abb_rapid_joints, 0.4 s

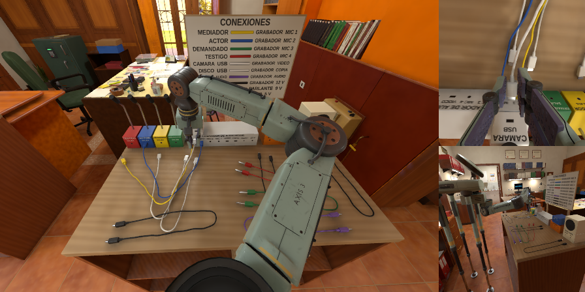R joints 42 103 -76 104 99 -96 61, 724 101 106, 15 1 -99, -6 100 0, 16. Torso joints 619. Base. Head 0 41. Camera 240 0 506, 75 0 -66, 0 -100 0
MoveAbsJ [41.9,103.4,-76.3,103.9,99.2,-95.5,60.6], vmax, fine, tool0;
g_MoveTo 16.0;
Set_torso [618.6];
Set_base [0.0,0.0,0.0];
Set_head [0.1,41.2];

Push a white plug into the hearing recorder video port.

MoveAbsJ [51.4,100.9,-75.3,105.6,98.5,-96.0,53.1], vmax, fine, tool0;
g_MoveTo 10.1;
